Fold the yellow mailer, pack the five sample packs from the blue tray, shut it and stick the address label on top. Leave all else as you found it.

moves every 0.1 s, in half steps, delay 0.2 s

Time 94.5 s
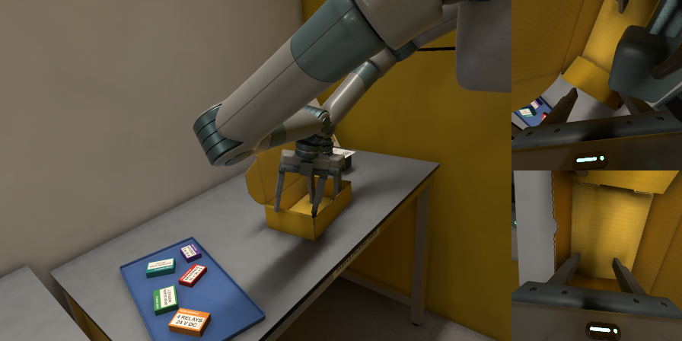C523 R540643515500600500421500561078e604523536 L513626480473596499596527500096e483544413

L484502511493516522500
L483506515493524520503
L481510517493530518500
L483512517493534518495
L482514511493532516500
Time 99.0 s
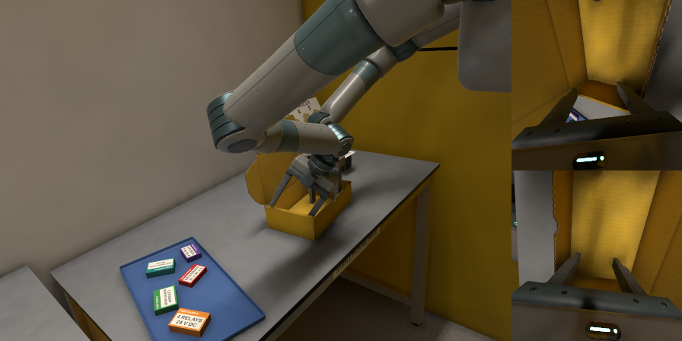C523 R540643515499600500421500561078e604523536 L507631484446583513573554457097e486542422

hold
hold
hold
L493514486485496489500
R512536497 L498488496485490489500e497482514
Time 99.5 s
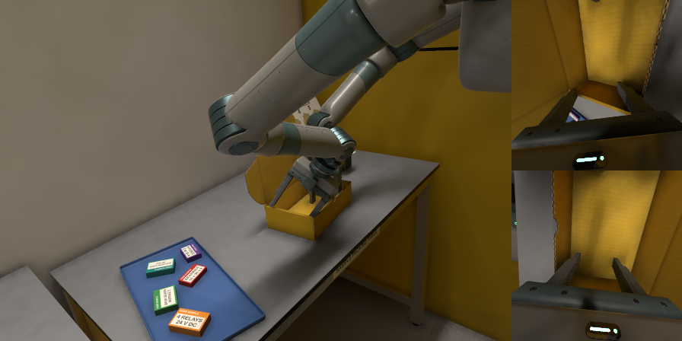C523 R540643515499600500421500561078e604524536 L507631484445582516571556457098e486542421

R510524500 L502470502487488489500e493474518
R508512500502498498500 L506456504493492486492
R506498500e496492500 L520436499495504474500
R502480500502496500500e494480504 L529424487494514456491
R502440502e501454518 L523424469492512444500
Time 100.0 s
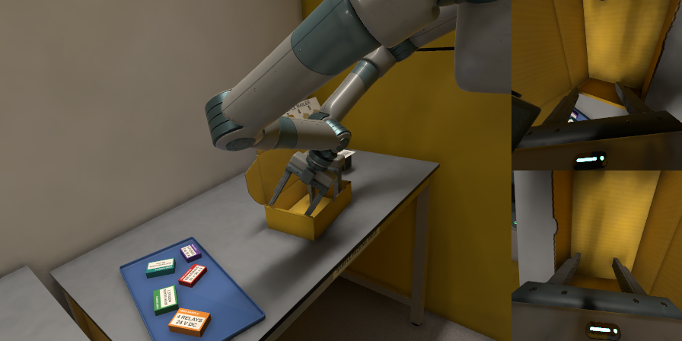C523 R540643515500600500421500561078e604523536 L507628484448585509576551459088e485540423

R502398500e507430530 L510436452489502440491
R504370502 L491452436487488438500
R508368506500502500497 L473466433487476442500
R521388525498510498500 L443484442492456458500
R538414550498522498495 L416500456497438476500
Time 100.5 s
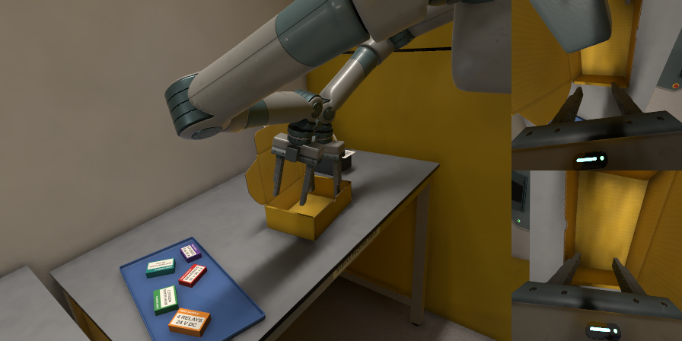C523 R541629516500600501420499560078e606512541 L510614478482598505587519454070e471528410

R557448578498534498500e572458537 L396512464498426492500
R564472593500542500500 L389516469500422498503
R558486588500554500500 L389516469500420500500
R543490574500564500497 L387516469500420502496e490496450
R531490561500572500507 L386516467500420502500
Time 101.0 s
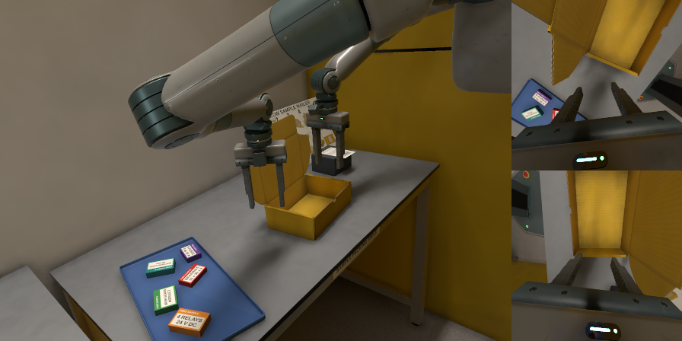C523 R548612527500600500431500572070e618500549 L492613468500600499600500495073e464526391

R525490557500574500500 L386516467500420502500
R524490555500576500500e526500507 L384516467500420502500
R524488555500576500497 L387514469500420502500
R524488555502574500507 L387514469500422502500
R524488555502574500500 L389514469500422502503
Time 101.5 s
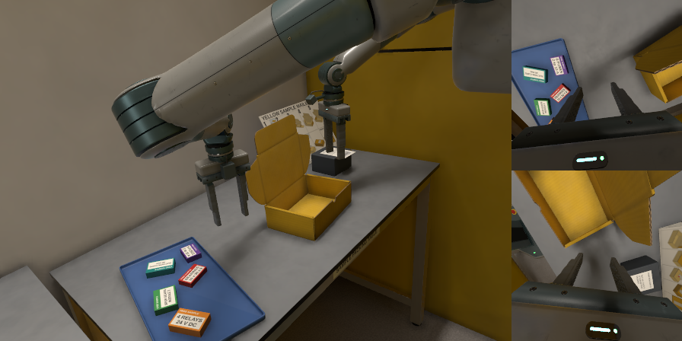C523 R555610541500600500475500597067e629499552 L468617462500600499585500552069e462525380

R524490555500574500500 L387516469500422502500
R524488555500574500497e522500505 L387514469500420502496e500500508
R524488555500574500500e520496503 L387514469500420502500
R524488553500570500500e516494503 L387514469500420502500
R518492537500550500500e510500502 L387514469500420502500
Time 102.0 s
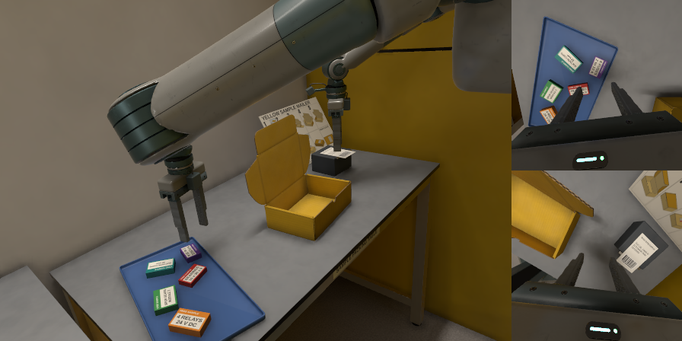C523 R560607553500600500530500595061e635499553 L443620456501600499542500591068e462526377

L395512471500426502500
R504498504 L425508481500448502500
R502498500502502500500 L462504490500472502503
hold
L500496498500500502496
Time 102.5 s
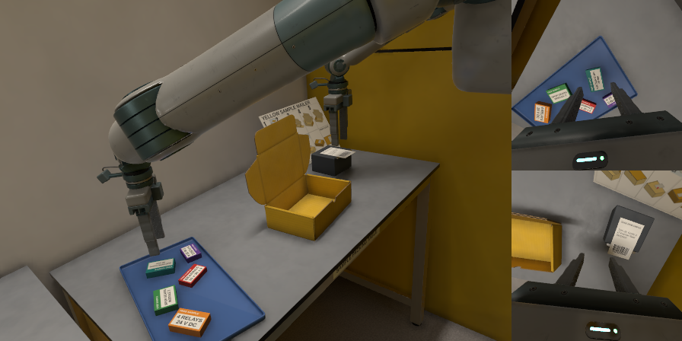C523 R563606560500600500560500580061e638498554 L420624450501600499488501599068e463526382

L504496498
hold
hold
hold
hold
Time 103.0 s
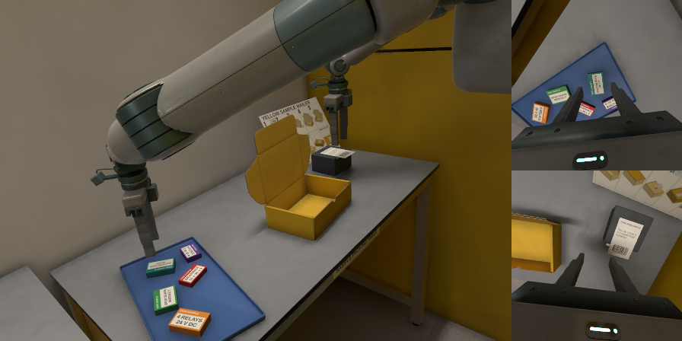C523 R563606561500600501560499580061e638498554 L419624449501600499485501599067e463527382

hold
R506498498 L504496498
hold
R506496500 L504496498
hold
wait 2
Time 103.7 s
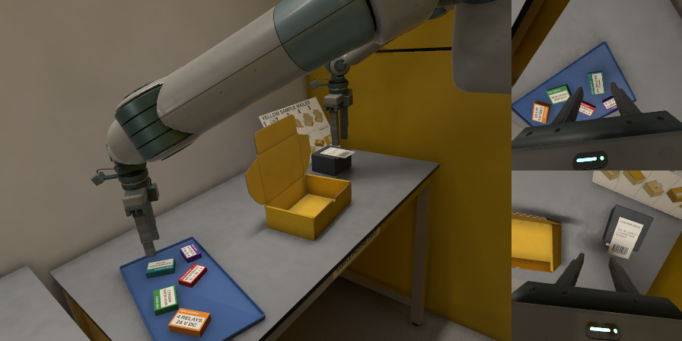C523 R564606560500600501560499580061e639498554 L419624449501600499485501599067e463527382

L506528498
L510558498
L512582497
R502500498 L510582498
L508566498500502502500
L504546498
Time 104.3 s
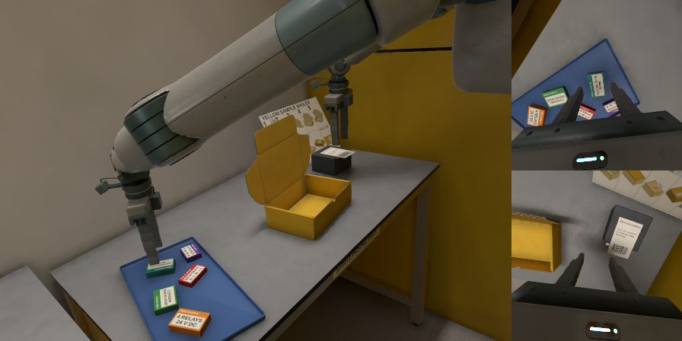C523 R564605561500600501560499580061e639497554 L420631449501600499485501599067e465531385

L502522498
hold
hold
L502498498500500500466
hold
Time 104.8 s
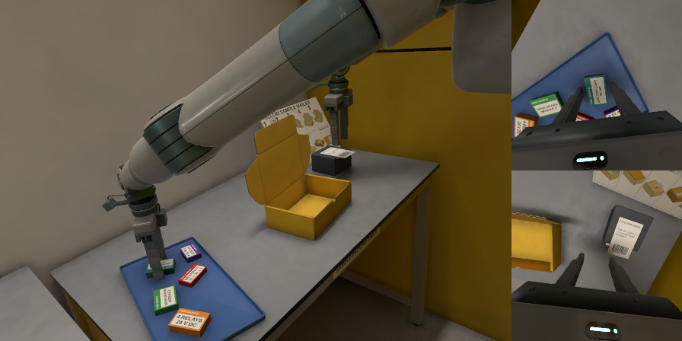C523 R564606560500600501560499580061e639498554 L420641449500600499486501599067e469536390

hold
hold
hold
hold
L504452498
L510408500e470454457
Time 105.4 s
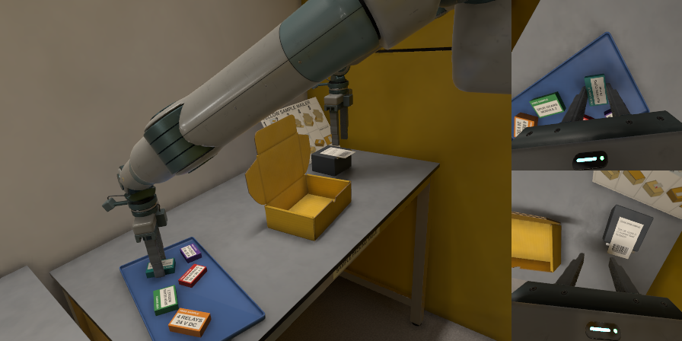C523 R564606560500600501560499580061e639498554 L420641449500600499486501599044e469536390

L536384504502504500500e461440438
L571396511502510500500e469452443
L607428517500518498500
L627454524500522498500
L639472528498522498500
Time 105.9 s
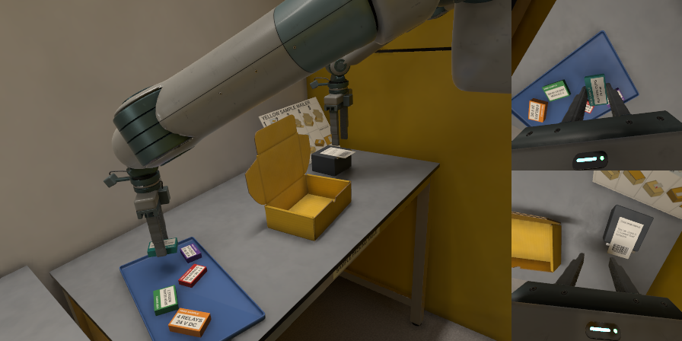C523 R564606560500600501560499580061e639497554 L427625450499600500489500599044e463528379

L641480528500522498500
L641482528500522498500
L641482526500524498500e505508516
L643482526500524498500
L641482528500524498500
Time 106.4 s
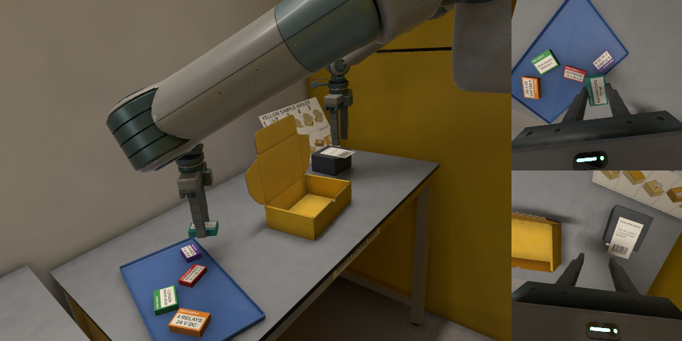C523 R564606560500600501560499580061e639498554 L455619456499600500505500600044e463527374

L639482530500524498500
L638482534498524498500
L632484548500524498500e519522575
L623486563500522498500e524520593
L608486583500522500500
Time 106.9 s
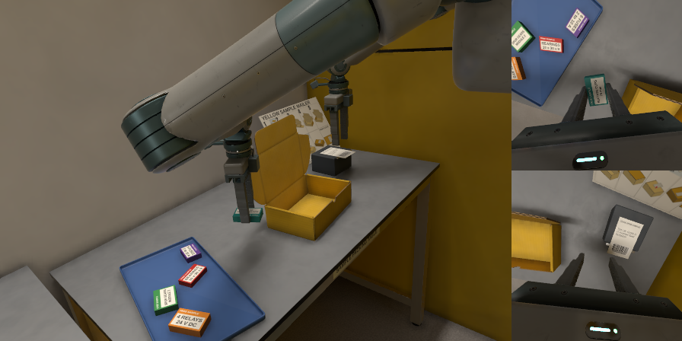C523 R564606560500600501560499580061e639498554 L484615463500600500523500597044e465531380

L594488600500522500500
L583490612500522500500
L577492617500522500500
L573492619502522500500e558502628
L573492619502522500500e564496625
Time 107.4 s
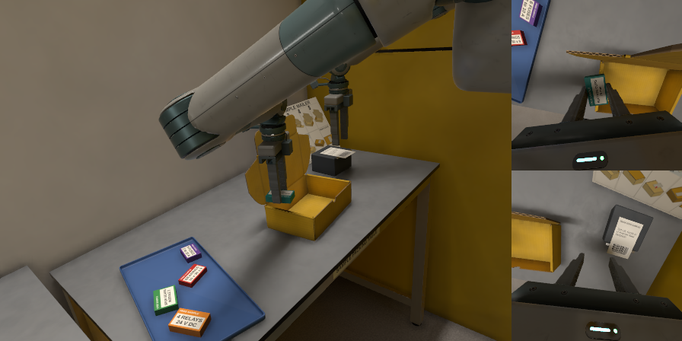C523 R564606561500600501560499580061e639498554 L506614482500600499538501592044e471535402

L573492619502520500500e569492623
L573494617502520500500e579492619
L571502617502522500500e587492614
L567516609502522500500e595496606
L550552582502516502500e589514578
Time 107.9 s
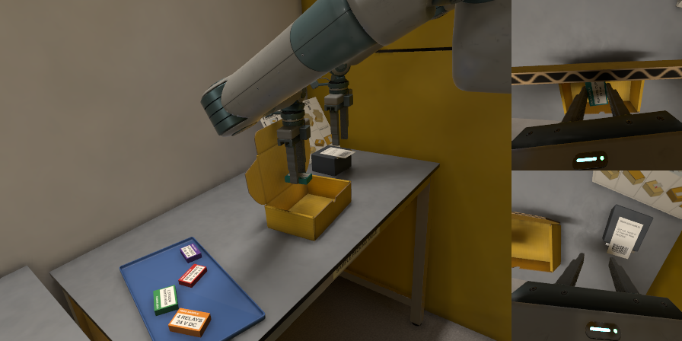C523 R564606561500600501560499580061e639498554 L521613508501600499552501585044e485534428

L532590551e582534548
L513622519e571550523
L502630504e567554511
L498610496e554544506
L498578494
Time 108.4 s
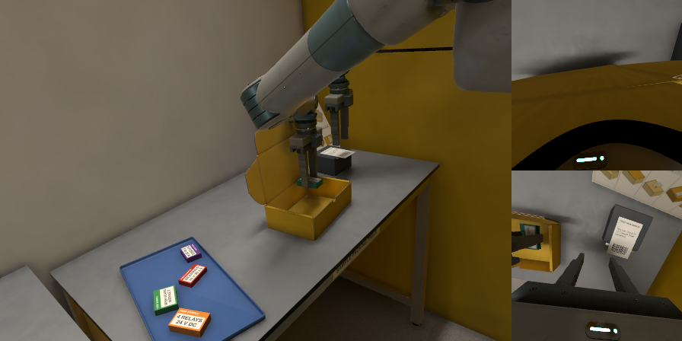C523 R564606561500600501560499580061e639498554 L530628522500600498560501580044e504538444

L498542496
L500518496502500500515
L498504496502500500509
hold
L500500496500500500500
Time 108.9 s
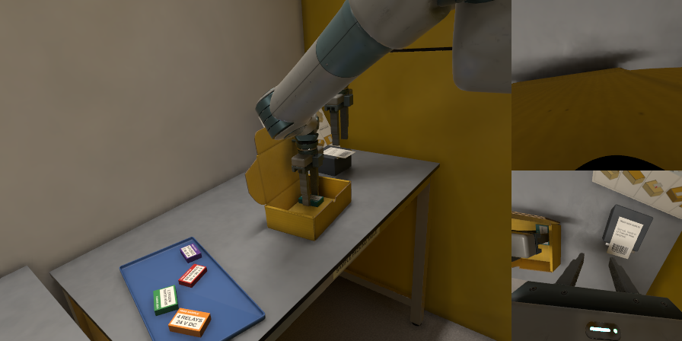C523 R564606561500600501560499580061e639498554 L530642522500600499560500580059e511544445

hold
hold
hold
L500496496
hold
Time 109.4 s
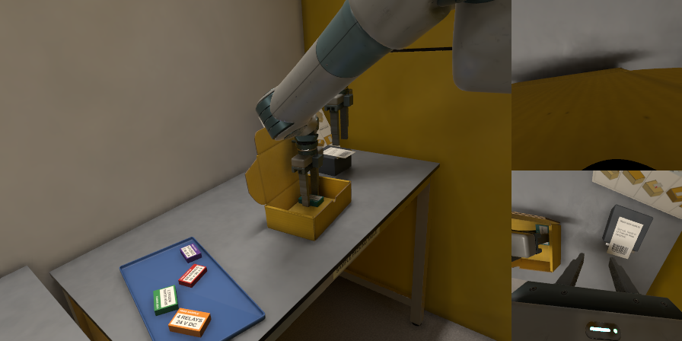C523 R564606561500600501560499580061e639498554 L530642522500600499560501580053e511544444

hold
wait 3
L498498494
hold
hold
hold
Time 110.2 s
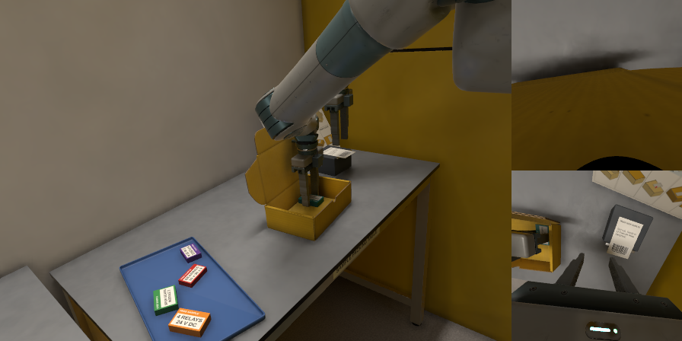C523 R564606561500600501560499580061e639498554 L530642522500600499560500580053e511544444

hold
L500452498
L500408498
L498370498
L496368490500502500504e444444496
L483384467500508500500
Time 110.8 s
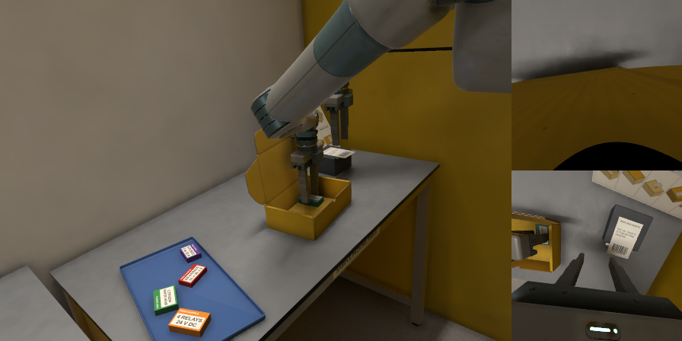C523 R564606561500600500560499580061e639498554 L529636522500600500560500580053e507542443

L465408439498518498500
L448444408498526498500
L437472391498532498500
L433494381498536500500e416490402
L433502379498538500500e421488397
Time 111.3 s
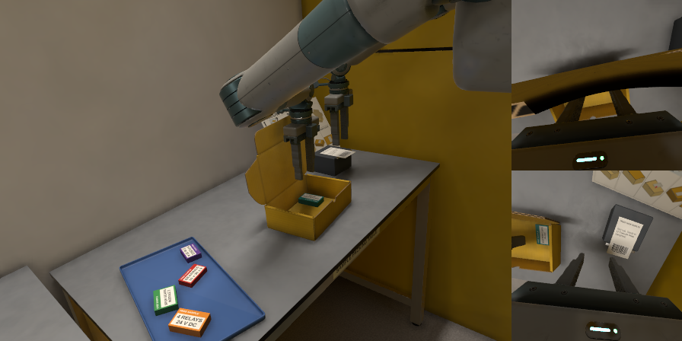C523 R564606561500600500560499580061e639497554 L525614514500600500566500575057e491533436

L433504379498536498500e425482395
L431504379498536498500
L431502379498536498500
L431502379498536500504
L427504383500536500500
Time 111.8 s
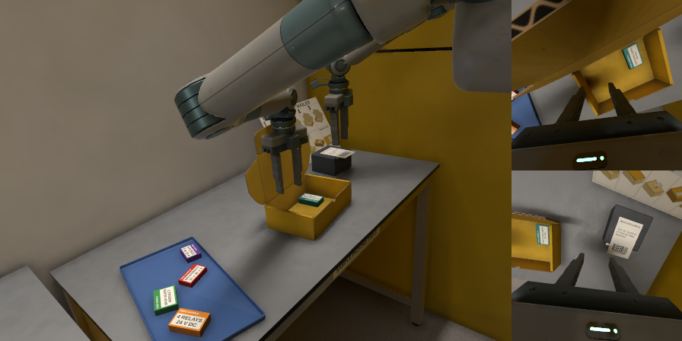C523 R564606561500600501560499580061e639498554 L510613490500600500583500555057e474530414

L421506389500538500500
L410510400500542500500e464466401
L402512408498548500500e468462409
L392516421498550500500e475462421
L387518429500552500503
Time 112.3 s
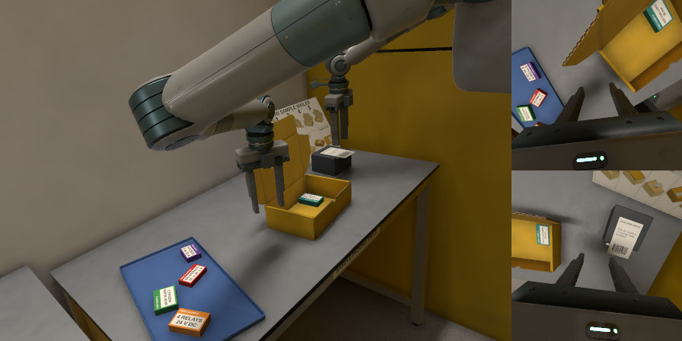C523 R564606560500600501560499580061e639498554 L493615466500600500595500530061e463525389

L383518435500552500500
L383518437500552500496
L383518437500552500500
L381518437500552500500
L381518437500552502500e495482468
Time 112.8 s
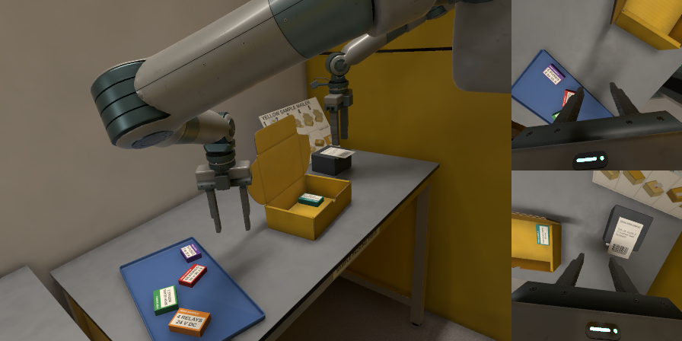C523 R564606560500600501560499580061e639498554 L469619451501600500600499492059e459518373

L387518441500550502500
L422512457500536502500
hold
hold
R504498500 L500498498
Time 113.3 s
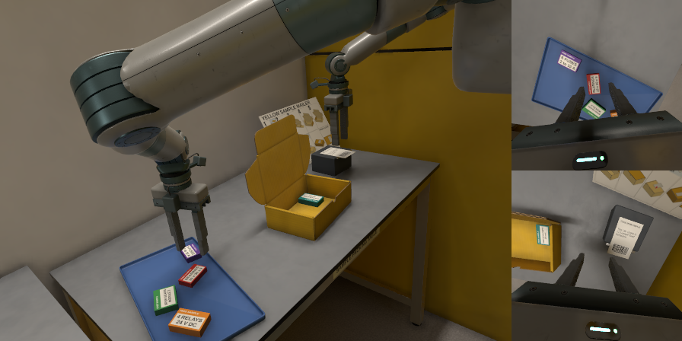C523 R564606560500600501560499580061e639498554 L445623439501600499591499458058e458515365

hold
hold
L500526500
L500556500
L500580500
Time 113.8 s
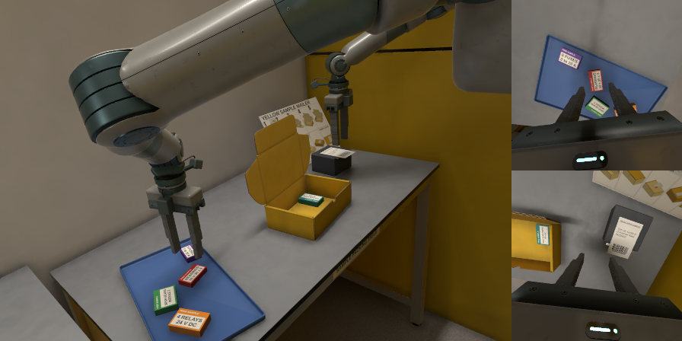C523 R564606560500600501560499580061e639498554 L444623438500600499589500455058e458515364

L500582502
L500568500
L502548500
L502524498
L502510498
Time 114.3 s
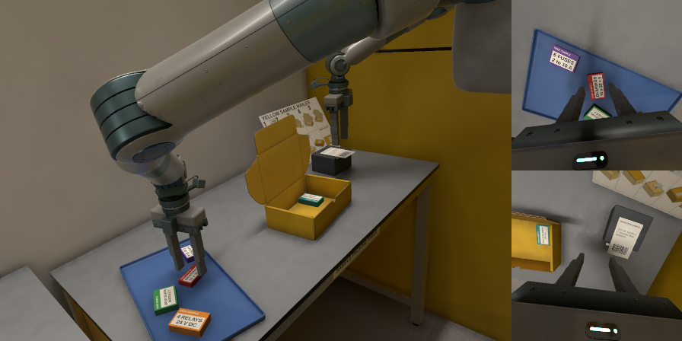C523 R564606561500600501560499580061e639498554 L443638438501600499589499455058e461523369

hold
L502498500500500500469
hold
hold
hold
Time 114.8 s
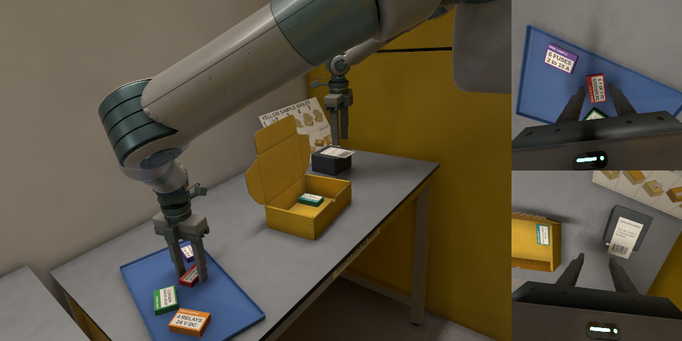C523 R564606560500600501560499580061e639498554 L443641438500600499589500455053e461525370

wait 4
L504498502
hold
hold
hold
L504452500e490470492
L508408502500498500500
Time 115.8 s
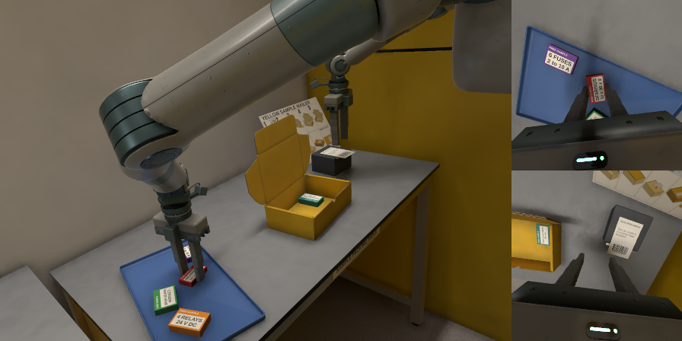C523 R564606560500600501560499580061e639498554 L443641438500600499589499455039e462525371

L531384513500488500500
L563394525500476500500
L592424542500462500500
L610450553500452500500
L621468561500448498500e502512550
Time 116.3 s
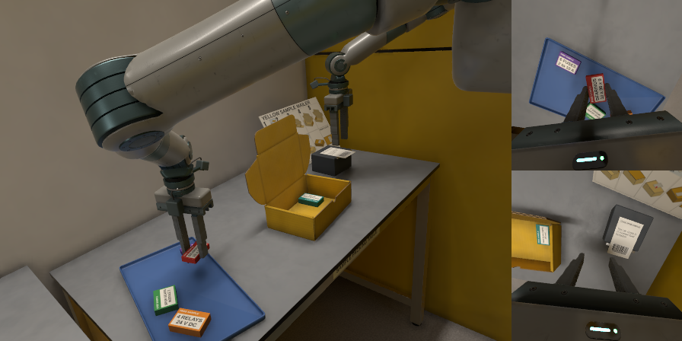C523 R564606560500600501560499580061e639497554 L449624441500600500593500463039e459517366

L625476563500448498500
L625476561500448498500
L625476561500446498500
L621476565500446500500
L615478575500444500500
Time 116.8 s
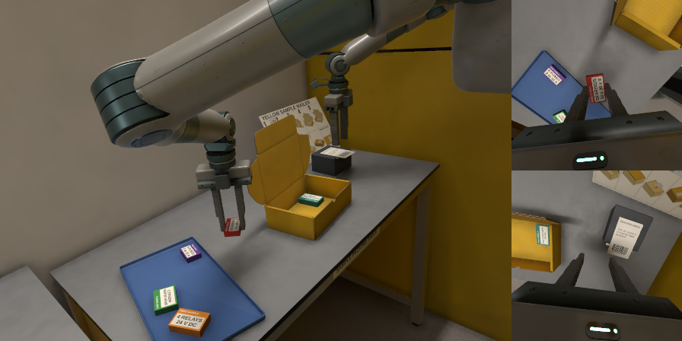C523 R564606561500600501560499580061e639498554 L474618454500600500600500500039e459518374

L606480587500440500500e531534605
L594484598500434500500e537532612
L581484611500432500500
L569488617500430500500
L563496619500428500500
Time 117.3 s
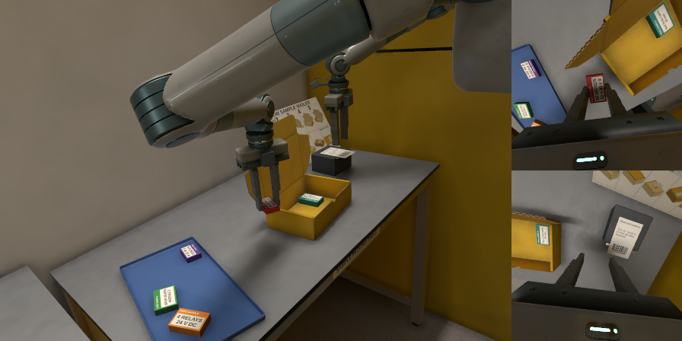C523 R564606561500600501560499580061e639497554 L497614472500600499590500543039e464526393

L555514612502430500500
L542552582502448500500
L524592549e556550550
L511622520e551554528
L502628504
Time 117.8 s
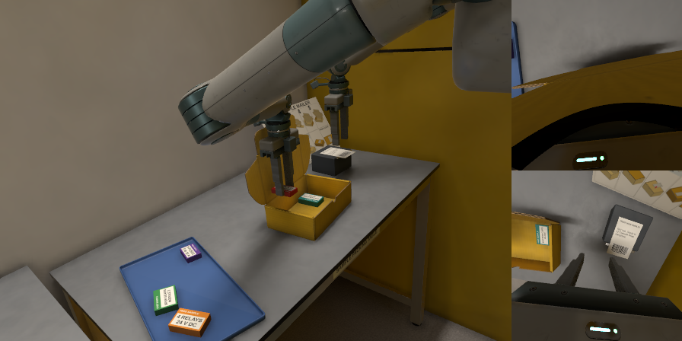C523 R564606561500600501560499580061e639497554 L509618494501600499561501579039e477534416

L500606496
L498576496
L498540496
L500518496500500502515
L500504498500500502509
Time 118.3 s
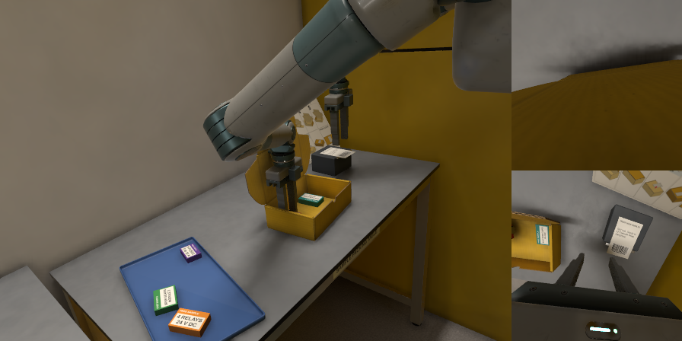C523 R564606561500600501560499580061e639497554 L510640496501600499559500580039e486544419

hold
hold
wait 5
L498498496
hold
hold
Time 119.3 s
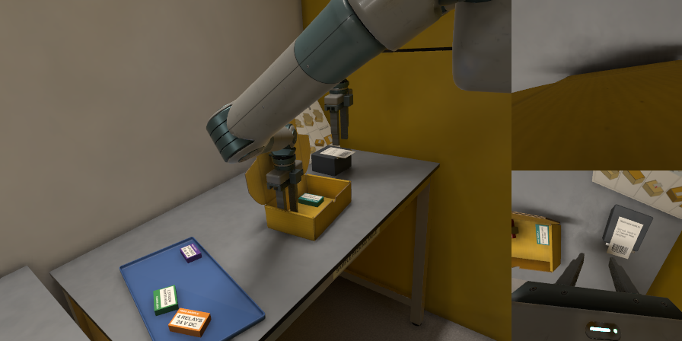C523 R564606561500600501560499580061e639497554 L510642496500600499559501580048e487545419

hold
L500454498
L500408498e466460497
L500370498e454442496
L498368490500502500506e454440494
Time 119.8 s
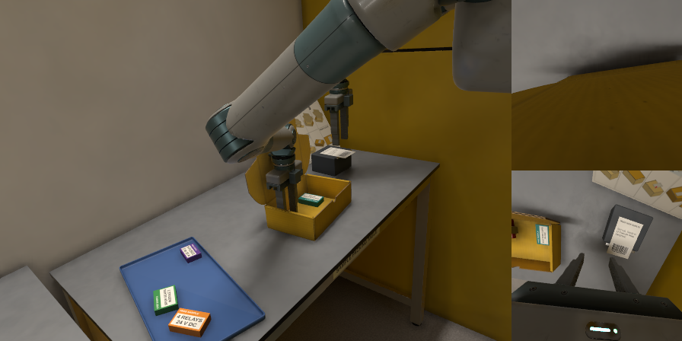C523 R564606561500600501560499580061e639497554 L509641496500600499559501580048e487545419

L486386463500508498500e449446472
L471412431500516498514
L458450402498524498500
L447478382498530500522
L441498376498532500500
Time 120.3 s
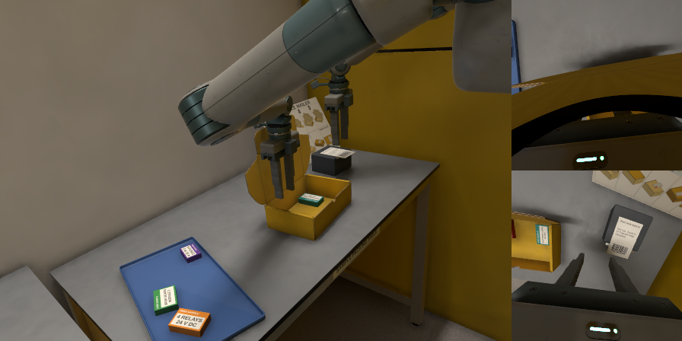C523 R564606561500600500560499580061e639498554 L507616492500600500562500578048e475533414

L435506377500532500512e455474386
L427510383498528498500e461470388
L417512392498524498500e467468393
L406512402498520500500e476470401
L400514410500518500500e480468409
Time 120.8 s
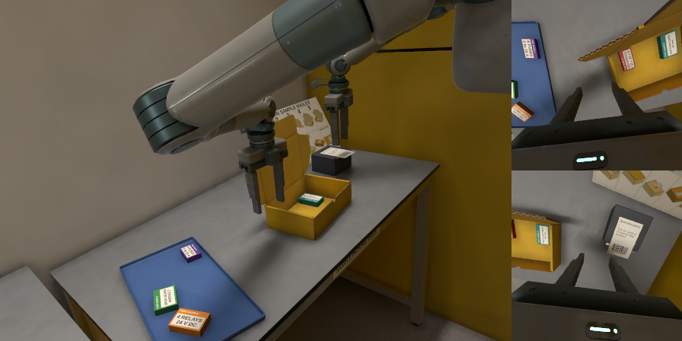C523 R564606560500600501560499580061e639498554 L494614467500600500578500562072e464527390

L394514415500518500500
L390514417500518500500
L390512419500518500500
L390512419500516500500
L390512421500516502500
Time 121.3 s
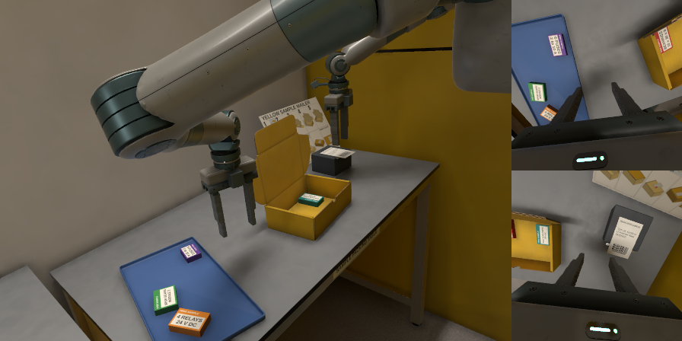C523 R564606560500600501560499580061e639498554 L473617448500600500586500550072e460521369

L390514421500516502500
L392514421500518502500
L390514419500518502500e500480462
L390512419500518500500
L397512424500516500500
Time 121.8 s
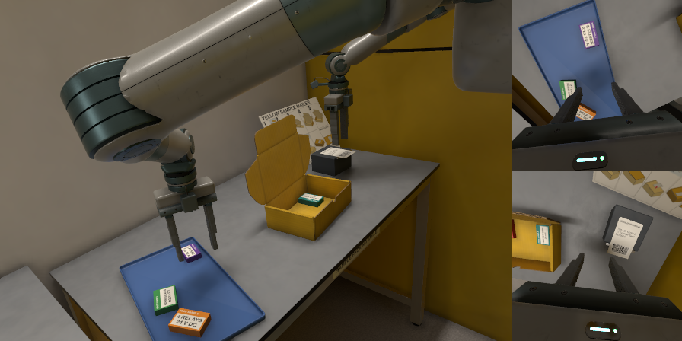C523 R564606560500600501560499580061e639498554 L449621431501600500592500539072e460516355

L428508445
L465502472500506502500
L492498490
hold
hold
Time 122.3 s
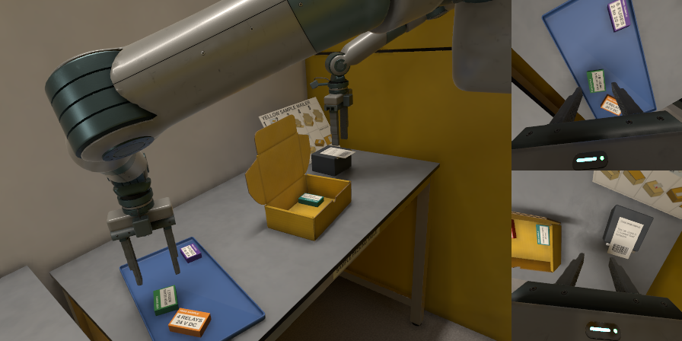C523 R564606560500600501560499580061e639498554 L430623418501600500596499530072e460514350

hold
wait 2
L504498502
hold
hold
L504496500
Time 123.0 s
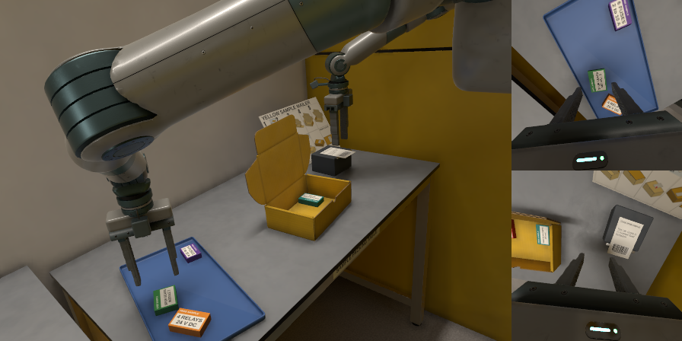C523 R564606560500600501560499580061e639498554 L430623418500600500596500529072e460514350

hold
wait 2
L502526500
L502556500
L504580500
L504582500
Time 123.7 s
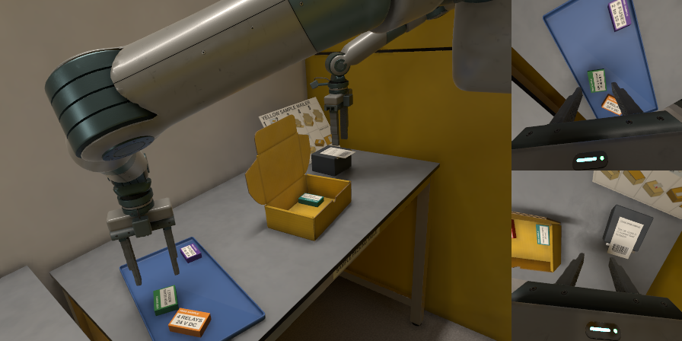C523 R564606560500600501560499580061e639497554 L430624418500600500596500529072e460514350

L504568500
L504548498
L502526500
L502510498
hold
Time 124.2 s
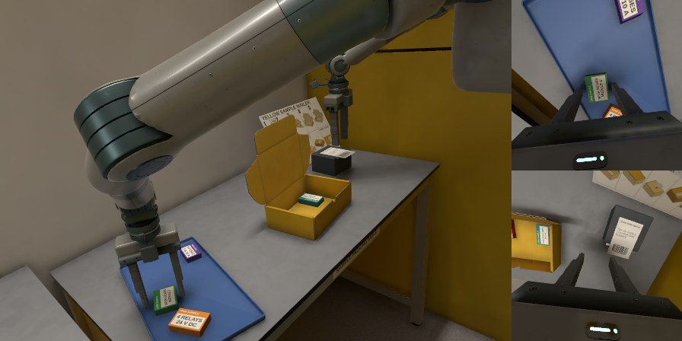C523 R564606560500600501560499580061e639497554 L430640418501600499596499529072e462523356

L502496500500500502467
hold
L502498500
hold
hold
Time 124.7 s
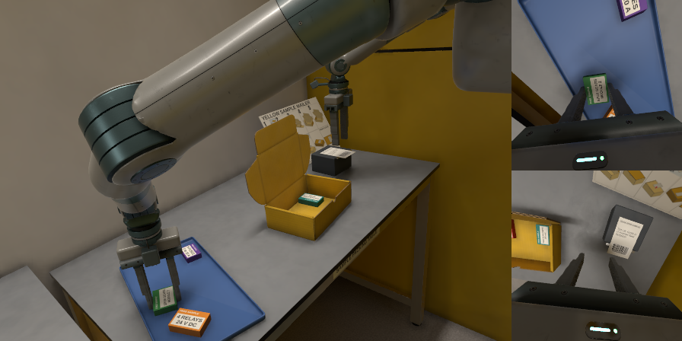C523 R564606560500600501560499580061e639497554 L430641418500600500596500529051e462524356

hold
L504452500e490470490
L508408504500498500500
L529384519500494500500
L560396537500492498500
L589426560500488498500
L603454574500484498500
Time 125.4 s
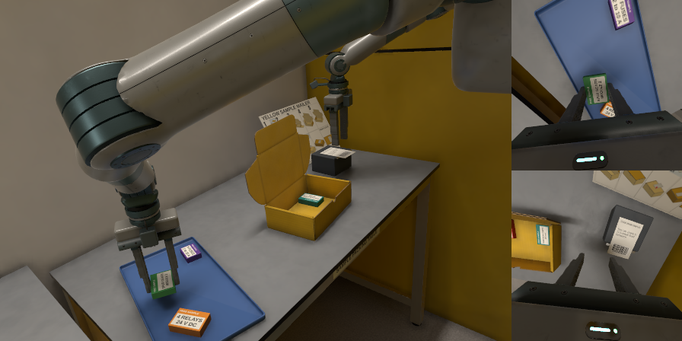C523 R564606560500600501560499580061e639498554 L433628420499600500595501531051e460517352

L614474581500482498500e496514548
L616482581500482500500e497518558
L618482581500482500500e499522566
L616480581500482500500e501524572
L616480581500482498500e503526578
